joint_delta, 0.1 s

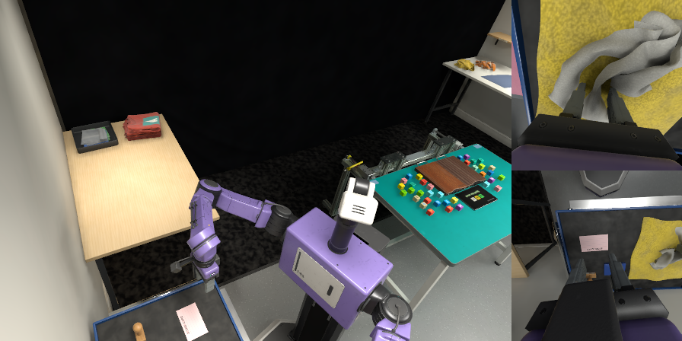R joints 113 56 96 108 57 140 10, 436 -223 1210, 0 0 -100, 12 99 0, 44. L joints 89 24 88 66 57 105 -5, 614 133 990, 0 0 -100, -24 -97 0, 41. Torso joints 809. Base. Camera 787 275 2219, -56 -52 -65, -73 68 8

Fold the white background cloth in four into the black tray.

L500500500500500500500499 B500500500
